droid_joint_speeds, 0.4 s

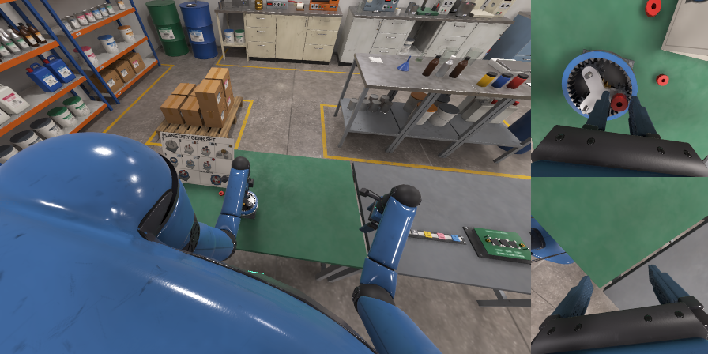R joints -4 21 94 3 -112 97, 561 -170 210, 6 6 -100, 100 -2 6, 94. L joints 24 7 96 0 -103 -89, 444 378 110, 0 0 -100, 90 43 0, 34. Torso joints 811. Base. Camera 92 38 907, 50 31 -81, 53 -85 0

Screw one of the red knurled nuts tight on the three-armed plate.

[0.00, 0.00, 0.00, 0.00, 0.00, 0.00, 0.00, -0.01, 0.00, 0.00, -0.01, -0.01, 2.11, 0.64, 0.000, 0.000, 0.000, 0.000]
